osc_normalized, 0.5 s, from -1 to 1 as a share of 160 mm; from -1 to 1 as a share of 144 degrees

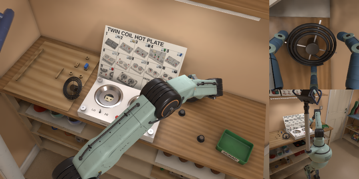R 633 -280 51, 49 29 -82, 78 -56 27, 120, tips 0 -72 148, 56 32 147, -60 33 148. Base. Camera -177 -218 1030, 57 17 -80, 35 -94 5

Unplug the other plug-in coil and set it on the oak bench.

[-0.009, -0.003, 0.009, 0.000, 0.000, 0.000, -0.80, 0.000, -0.216, -0.009, 0.250, 0.144, 0.026, -0.267, 0.161, 0.019, 0.000, 0.000, 0.000]
